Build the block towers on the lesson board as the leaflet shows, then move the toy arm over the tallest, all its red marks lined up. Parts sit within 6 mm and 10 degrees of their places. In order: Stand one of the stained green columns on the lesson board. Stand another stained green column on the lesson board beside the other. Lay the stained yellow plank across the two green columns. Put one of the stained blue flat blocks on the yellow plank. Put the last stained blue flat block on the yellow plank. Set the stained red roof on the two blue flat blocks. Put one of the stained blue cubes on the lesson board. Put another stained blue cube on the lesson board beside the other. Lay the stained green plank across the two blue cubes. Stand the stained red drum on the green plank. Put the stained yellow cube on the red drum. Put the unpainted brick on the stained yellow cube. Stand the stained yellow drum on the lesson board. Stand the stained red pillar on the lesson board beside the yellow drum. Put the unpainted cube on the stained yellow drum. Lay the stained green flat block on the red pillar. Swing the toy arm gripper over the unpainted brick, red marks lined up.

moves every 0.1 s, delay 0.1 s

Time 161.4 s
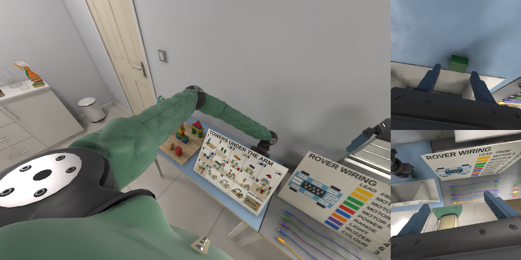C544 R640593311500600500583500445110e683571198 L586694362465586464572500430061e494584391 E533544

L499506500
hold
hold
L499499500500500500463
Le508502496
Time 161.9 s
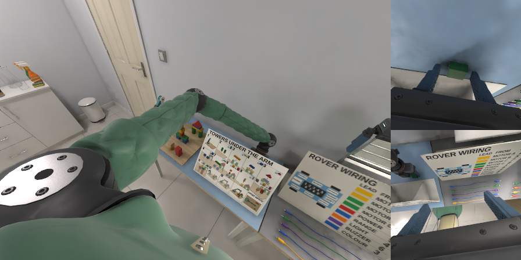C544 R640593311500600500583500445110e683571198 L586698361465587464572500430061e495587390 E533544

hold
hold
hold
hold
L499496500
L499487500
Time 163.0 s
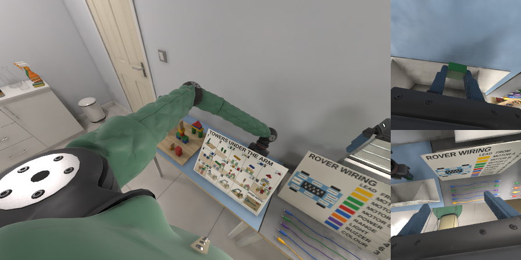C544 R640594311500600500583500445110e683571198 L582686365464587466567500426034e489578394 E533544

L458476529500514501500e475482509
L456476530500514501500e471481509
L458476529500514500500e475483507
L459475529500515501500e474482506
L459475528500515500500e474482505
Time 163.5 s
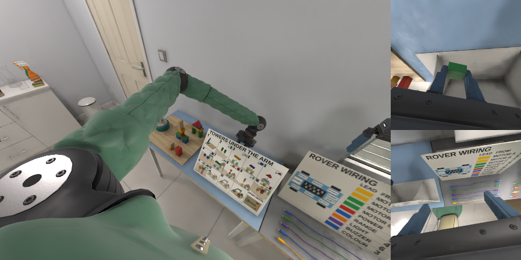C544 R640594311500600500583500445110e683571198 L561673380456587477546499411034e472565400 E533544

L456476528500515500500e469483505
L457475528500514500500e470482503
L458476528500514501500e469485502
Re500497504 L459473529500514501500e470481501
L457477527500515501500e470483499
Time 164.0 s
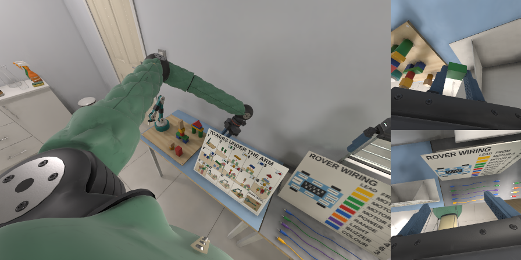C544 R641593311500600500583500445110e683571197 L539661396452587489520499402034e452553403 E533544

L458476527501515500500e466483498
L458475527501515500500e465485497
L456478523500516500500e463485495
L452483517500517501500e459489493
L449488508500518501500e456492491
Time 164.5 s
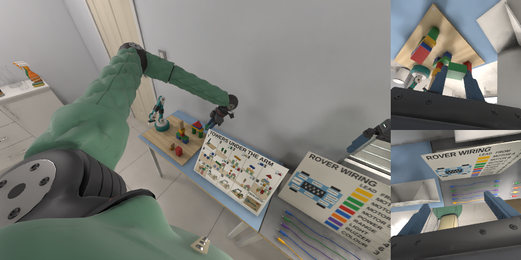C544 R641593311500600500583500445110e684571197 L516648410451587504492500400034e430542401 E533544

L448494498500518500500e454496489
L451503487500517500500e452510488
L454507479500517500500e451521486
L457510472500516501500e458517486
L460512468500514500500e461519484
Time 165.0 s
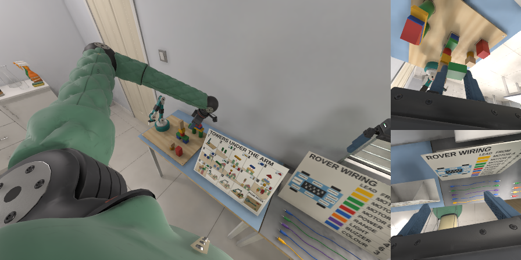C544 R641593311500600500583500445110e684571197 L490647408455587520459500409034e401544394 E533544

L463518468500513500500e461525483
L466525471500512500500e470523485
L476532479500510500500e486516493
L485536487500506500500
Re500502504 L493532493500503500500e505519503
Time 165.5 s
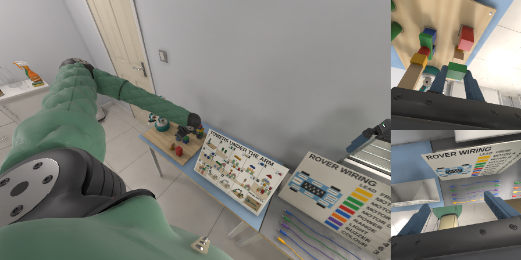C544 R641593312501600500583499445110e685571198 L472660393461587530439500421034e382554385 E533544

L498524497e506521502
L500512498e504513502
Le503504502
hold
hold
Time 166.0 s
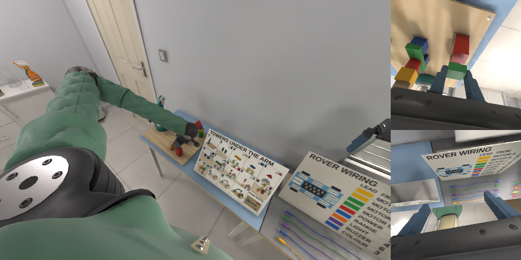C544 R641593312500600500583499445110e685571198 L470670392462587531437500422034e382560385 E533544

hold
L500499500
L501499500
hold
hold
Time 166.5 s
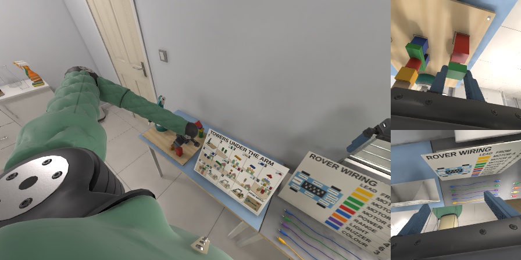C544 R641593312500600500583499445110e685571198 L471670392462587531437500422034e382560385 E533544

hold
L500508498
L500516497
L500516498
L501510498e507510503
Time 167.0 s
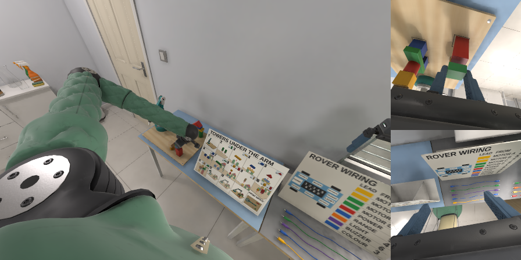C544 R641593312500600500583499445110e685571198 L471674392461587531437500422034e384562386 E533544

L501504498e506508502
L499501498500500500518e505504502
Le505503502
hold
hold
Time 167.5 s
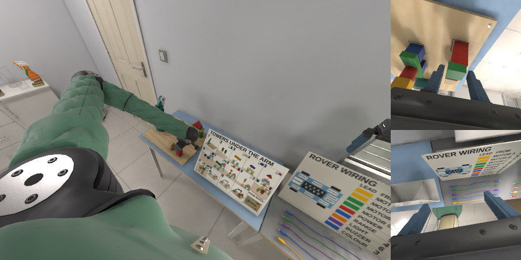C544 R641594312500600500583499445110e685571198 L471678391461587531437500422052e384565386 E533544

L500497500
L499489499
L499479499
L499468499
L499460500
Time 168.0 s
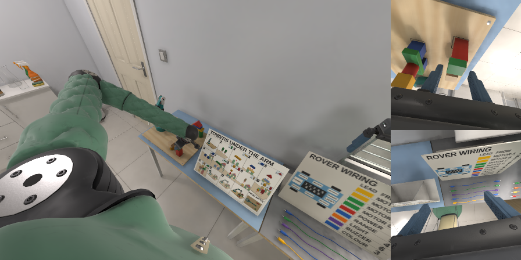C544 R641593312500600500583499445110e684571198 L471673391461587531437500422052e382563385 E533544

L499459500e493486496
L499462501e495486497
L500471501
L500481501
L500491499500500501500
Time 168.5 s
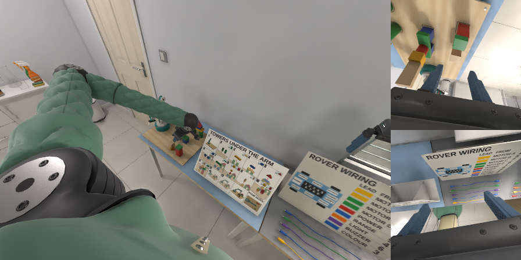C544 R641594312500600500583499445110e685571198 L471654392462587531437500422052e376557382 E533544

L500496499
hold
hold
hold
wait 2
L499498498
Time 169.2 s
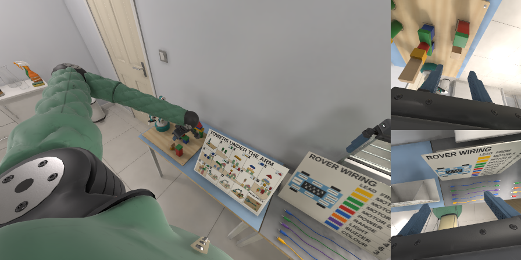C544 R641594312500600500583499445110e685571198 L471652392461587531437499422052e375557381 E533544

hold
hold
hold
B497501500
B487506500
B473512500
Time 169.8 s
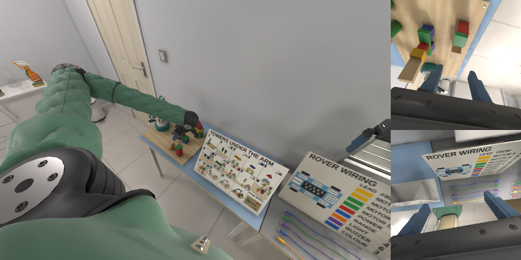C544 R641594312500600500583499445110e684571197 L470652392461587531437499422052e375557381 E533544

B461517500
B452521500
B448522500
B449522500
B454520500
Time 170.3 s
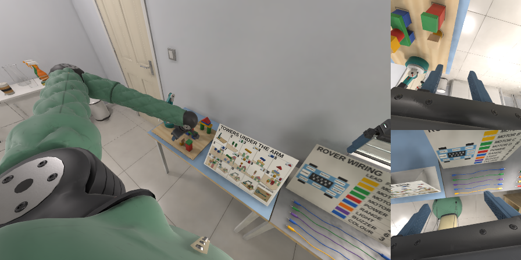C544 R640593311501600500583499445110e685570197 L470652391461587531437500422052e374557381 E533544

B464516500
B476511500
hold
hold
hold
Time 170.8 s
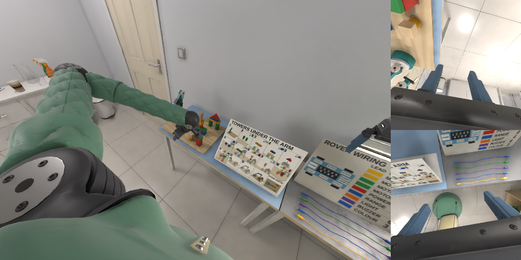C544 R643594313501600500583499445110e687571199 L472652393461587531437500422052e378557383 E533544

hold
hold
hold
hold
hold
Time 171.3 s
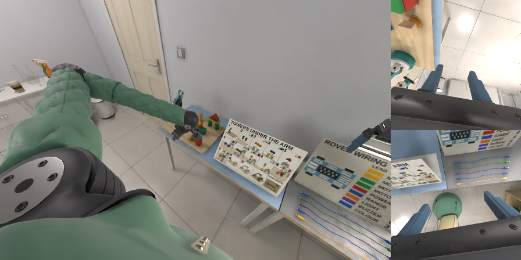C544 R641594311501600500583499445110e685571198 L470652391461587531437499422052e375557381 E533544

hold
hold
L497499503500497497500
L494499509501494494500
L491500516501490492500
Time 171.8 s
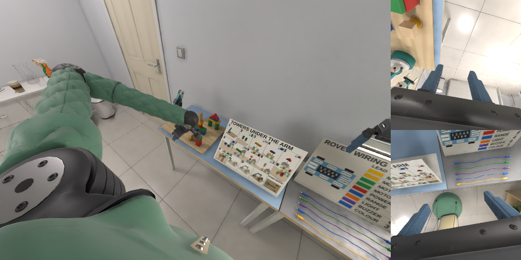C544 R641594312500600500583499445110e684571198 L470652392462587530438500421052e374557380 E533544

L490501521501487490500
L491502524502486488500
L492502524502486488500
L492500523501486488500
L491497524501485487500
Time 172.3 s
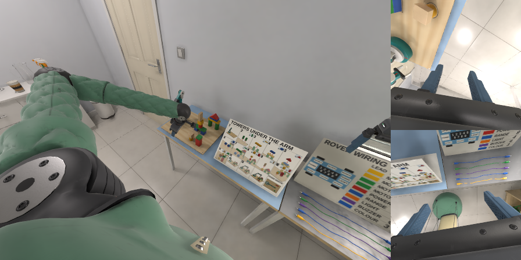C544 R641594312501600500583499445110e685571198 L466654404473593525459512410052e364557373 E533544

L490497524502485487500
L491498524502486488500
L491500524502486488500
L491501524502486487500
L491501523502486487500
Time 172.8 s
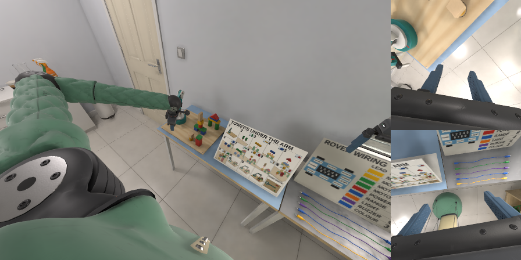C544 R641594312501600500583499445110e685571198 L462654418489597521489520403052e355558365 E533544

L491500523502485488500
L492499524502485488500
L493499524502486487500
L491499526502485487500
L490498526501486488500
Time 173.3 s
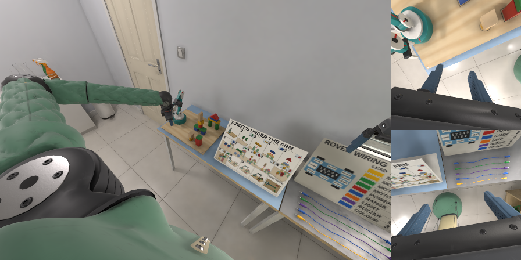C544 R641594312501600500583499445110e685571198 L457655432506597523521522405052e350558360 E533544

L491498526501486488500
L491499526502485487500
L491499525502485487500
L491499525502486488500
L492499525502486488500
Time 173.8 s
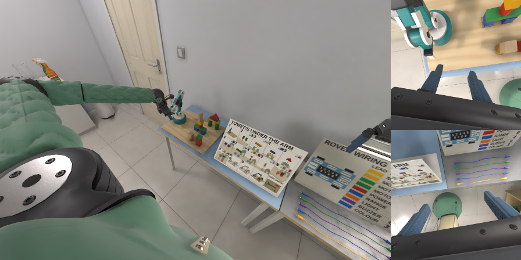C544 R642594312501600500583499445110e685571198 L452655447521593529551515415052e347559356 E533544

L493499525502485488500
L493499526502486488500
L493499523502488489500
L494498516502490492500
L496497510501493495500
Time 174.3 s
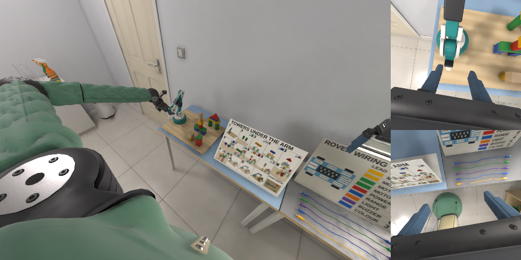C544 R642594312501600500583499445110e685571198 L448656461532587538573503432052e347559356 E533544

L498497504501497497500
hold
L500498498500500500500
hold
L501499500
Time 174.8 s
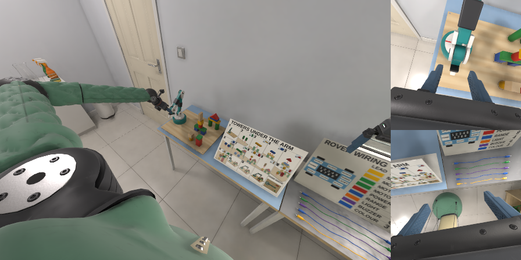C544 R642594312501600500583499445110e685571198 L447655464534585541577500437052e347559356 E533544

L502505502e510499512
L504512504e514499517
L508517507e518503519
L510520508e520506521
L508519507
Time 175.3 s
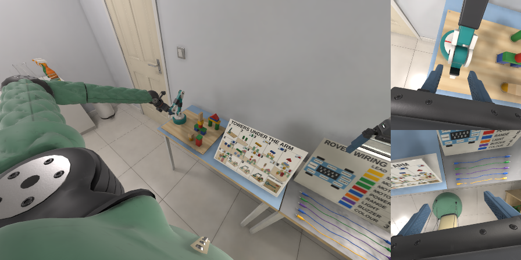C544 R642594312501600500583499445110e685571198 L449661466534585541577500436052e351559360 E533544

L506514506
L503510503
L502505502
hold
hold
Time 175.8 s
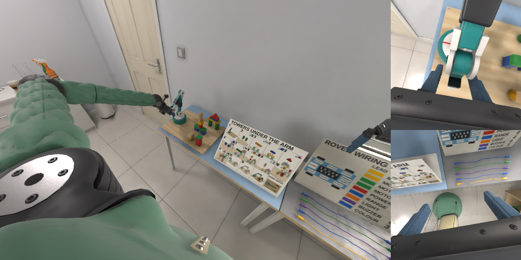C544 R641594312501600500583499445110e685571197 L452669470534585541577500436052e356561365 E533544

L500498499500500501460
L500498499500500501460
L501498498500500500460
L501498498500500500465
hold
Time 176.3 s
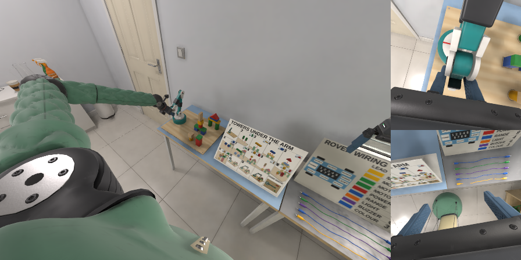C544 R642594312501600500583499445110e685571197 L452669470533585541577500436022e357561366 E533544

hold
L500497498
L498496497501500499500
L495493494
L490488488502500498500
L486483482504500497500
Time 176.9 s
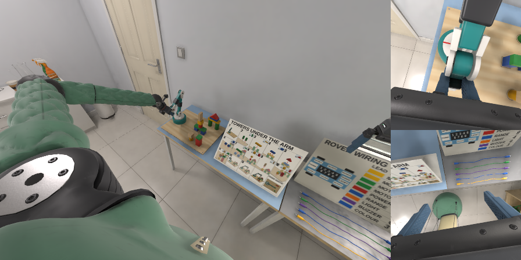C544 R641594311500600500583499445110e685571197 L451668468534585541577500437022e355561364 E533544

L482479478505500496500
L481477477505500496500
L481477477505499495500
L482477477506499495500
L482477478506499495500
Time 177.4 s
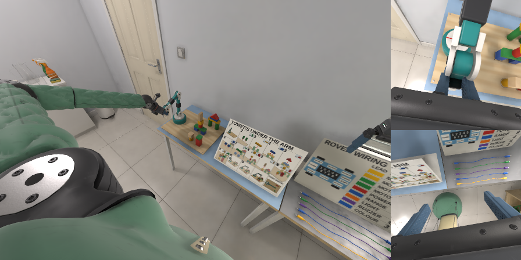C544 R642594312501600500583499445110e685571197 L442658458539579548577500436022e343559350 E533544

L482476478506500495500
L483477479506500495500
L486480481506499495500
L488481482506499495500e488502476
L489481484506499495500
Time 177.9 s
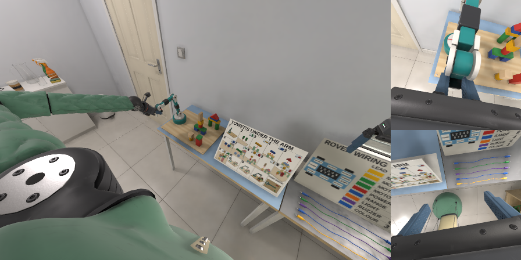C544 R642594312501600500583499445110e685571198 L434648448545570555577500436022e331557334 E533544

L489482485506500495500
L489484486506500495500
L491486489506500495500
L493488490505500496500
L495491492
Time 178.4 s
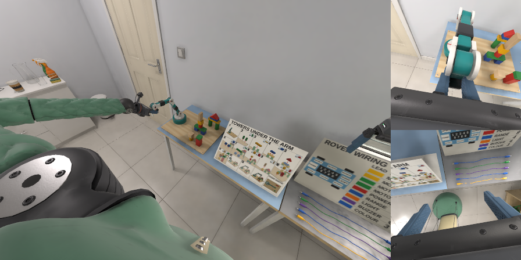C544 R642594312500600500583499445110e685571198 L430641443550562561577500436022e325557321 E533544

L497493495503500498500
L498494496
hold
hold
hold
L500495496501499499500
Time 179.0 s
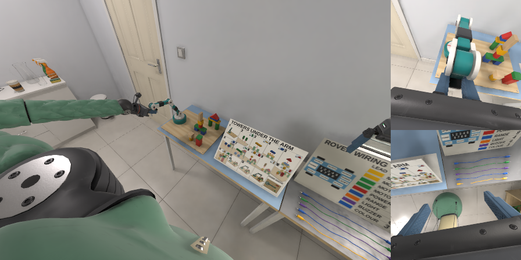C544 R642594312501600500583499445110e685571197 L429640442551560562577500436022e324557318 E533544

L503495494501497499500
L506495491501495499500
L510496488501493499500
L516496485501490499500e502518502
L521496483500488499500e505512510
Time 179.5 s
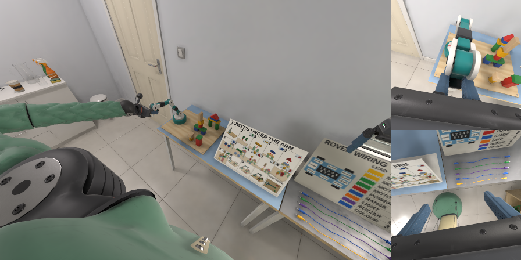C544 R642594312501600500583499445110e685571198 L432640439546560566582500443022e324563317 E533544

L526496482500486499500e509503521
L529497483500484499500e514493534
L533497485500483500500e521486548
L535497487500483500500e529483558
L535496491500483500500e535485562
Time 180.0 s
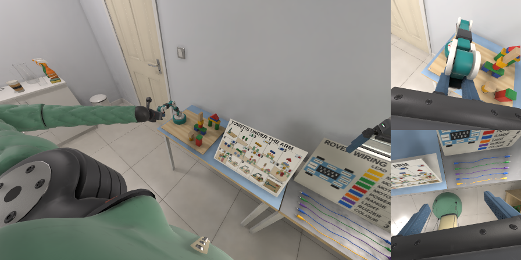C544 R642594312501600500583499445110e685571198 L446639432525560576595500468022e329564329 E533544

L535497494500483500500
L536498496500483500500
L538500497500483500500e555494565
L537500501500483500500
L535500504500483500500
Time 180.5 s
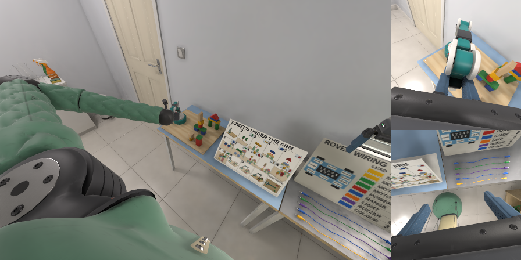C544 R642594312501600500583499445110e685571198 L464639429499559581600500501022e350558360 E533544

L534499507500483500500
L533500510499483500500
L533499512499483500500
L532499514499483500500e560501535
L531500516499483500500e563497532
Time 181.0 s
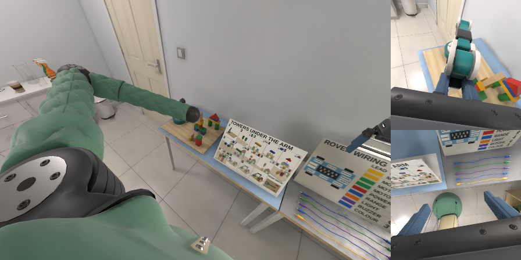C544 R641594312500600500583499445110e684571198 L482639432473559576594500534022e380558385 E533544

L530500519500483500500e562496528
L528498520500483500500e556501522
L527497521500484500500e552504518
L524497519500485499500
L521498517500487500500
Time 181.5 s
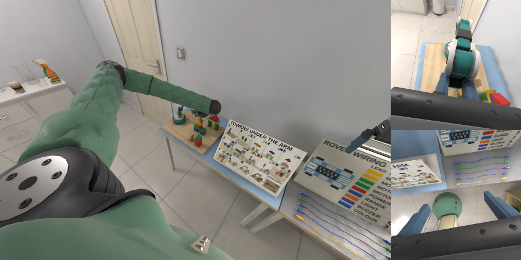C544 R641594312500600500583500445110e684571197 L498640442449560562578500563022e409558397 E533544

L516497515500490500500
L511497511500493500500
L507497507500495500500
L504497504501498500500
L502497501501499500500
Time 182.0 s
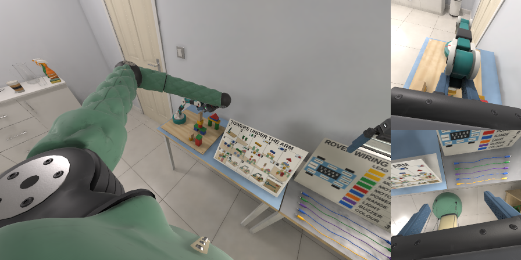C544 R641593311500600500583499445110e684570197 L506639449438560551564501577022e423560400 E533544

L501497500501500500530
hold
hold
hold
hold
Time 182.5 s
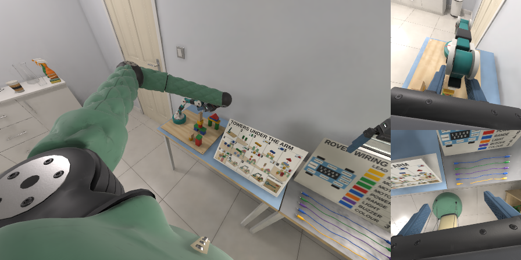C544 R641593311500600500583499445110e684570197 L507638449438560550563500578049e424560400 E533544

hold
L500498499
L506493495e512498502
L513486490e517494503
L520478484e526481505
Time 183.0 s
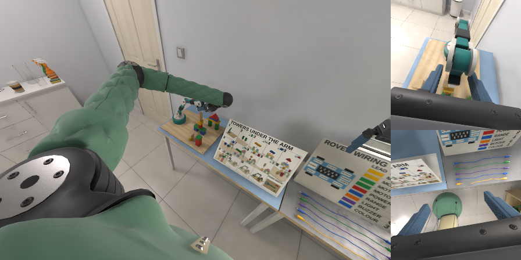C544 R641594311500600500583499445110e684571197 L509638448438560551563500577052e425561400 E533544

Re500505507 L524474480e533469505
L525467480e532463503
L523466482e532462501
L515473486e525474500
L508481491e516488500
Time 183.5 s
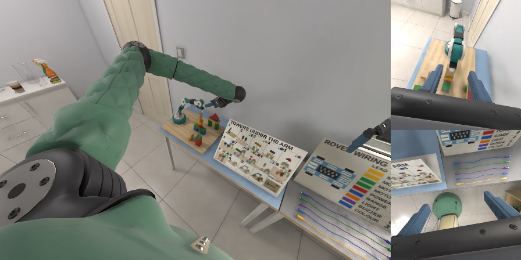C544 R641594311500600500583500445110e684570197 L521622439438560551564500577052e437542402 E533544

L502491496
hold
hold
hold
hold
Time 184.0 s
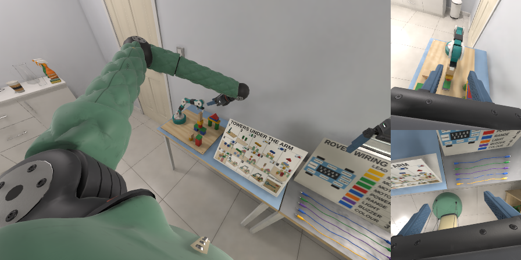C544 R641594311500600500583499445110e684570197 L523619437438560551563500577052e439538401 E533544

hold
L498498499
L497499500
L497499500
hold
